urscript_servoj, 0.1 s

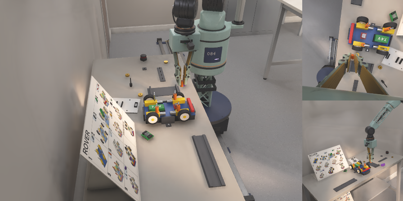R joints 25 38 97 0 44 -28, 755 -345 126, 1 -1 -100, 4 -100 1, 14. Torso joints 104. Base. Camera 1847 -574 798, -81 6 -58, 9 100 -3
servoj([0.4420, 0.6650, 1.6927, -0.0069, 0.7739, -0.4819])
rq_move(235)
set_torso([0.104])
set_base([0.000, 0.000, 0.0000])

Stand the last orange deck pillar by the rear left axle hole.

servoj([0.4834, 0.7043, 1.5652, -0.0050, 0.8733, -0.6503])
rq_move(255)
set_base([0.000, 0.000, -0.0001])
